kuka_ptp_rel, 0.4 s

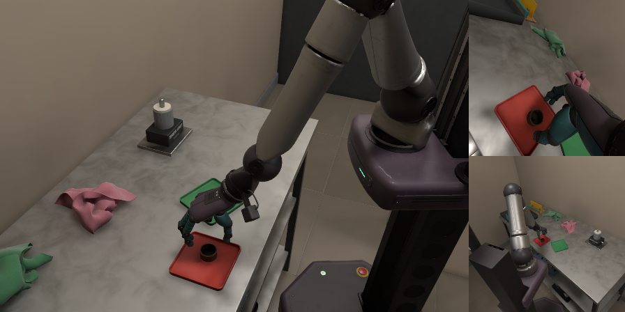R joints -33 41 -9 115 58 -14 -32, 506 172 62, -2 -2 -100, 100 -1 -2, 65, tips 15 7 125, 24 86 125, 6 87 126, -10 40 64, -22 40 57. Torso joints 729. Base. Camera 483 784 766, -4 -79 -61, -100 4 2

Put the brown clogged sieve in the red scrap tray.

PTP_REL {A1 -7.19, A2 -9.88, A3 -7.76, A4 4.00, A5 38.09, A6 3.19, A7 -38.53}
GRIP(64.8)
SET_ring({ring_x 0.1, ring_y 0.0, ring_z 1.6})
SET_little({little_x 0.2, little_y -0.3, little_z 1.1})
